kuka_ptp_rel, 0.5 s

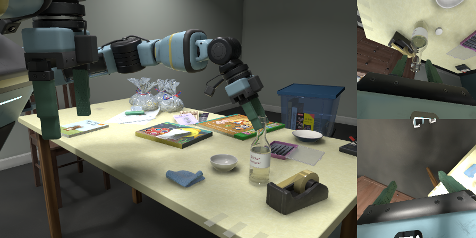R joints 153 47 -85 116 -61 104 -107, 411 -200 273, 0 0 -100, 0 100 0, 110. L joints 137 18 -102 50 103 -61 3, 769 136 170, 43 -25 -87, 49 87 0, 48. Torso joints 287. Camera 579 -611 376, -3 97 -25, 100 2 -2

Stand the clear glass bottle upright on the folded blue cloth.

L: PTP_REL {A1 -2.60, A2 -2.54, A3 0.72, A4 -4.71, A5 -0.24, A6 0.88, A7 -2.38}
L: GRIP(47.5)
